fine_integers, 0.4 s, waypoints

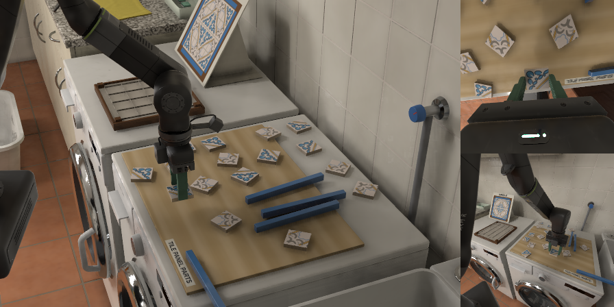R 18 -486 80, -1 -1 -100, -95 -30 1, 48. Base. Camera -1186 -588 928, 84 -1 -54, -1 -100 -1
1829,-48562,8023,25258,-18535,-23,4790,0,0,0

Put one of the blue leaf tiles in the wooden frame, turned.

16062,-43260,8527,28342,-13373,-18,3802,-1,-1,-1
